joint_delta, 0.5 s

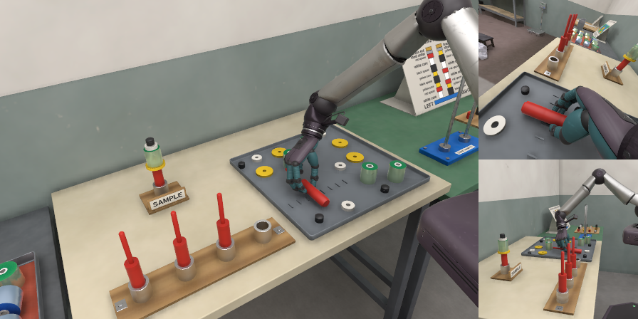R joints -8 55 22 84 25 59 -92, 428 288 31, -33 -9 -94, -28 96 0, 22, tips 14 27 124, 24 64 125, 6 64 125, -10 40 63, -21 40 58. Torso joints 630. Base. Camera -308 597 628, 83 -14 -53, -21 -97 -7

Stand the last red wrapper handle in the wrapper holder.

R508350563665549302459485t503524492i498487496m500489496r500501495l500500496
